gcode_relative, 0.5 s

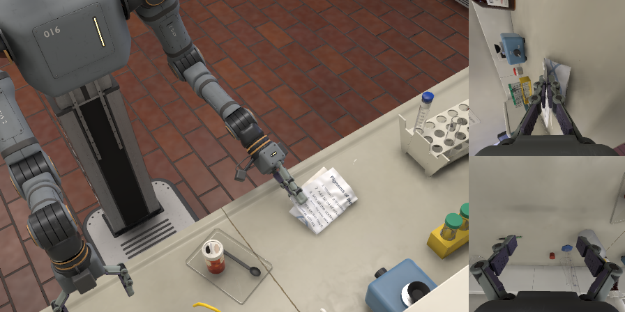R 642 -217 1067, 27 0 -96, 0 100 0, 106. L 583 295 940, 86 13 -49, -48 -7 -87, 2. Camera 1173 -160 2029, -56 28 -78, 53 84 -8

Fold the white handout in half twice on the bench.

T2 G91 G1 X8.5 Y1.8 Z26.4 A-4.6 B29.5 C-1.0 S0.0
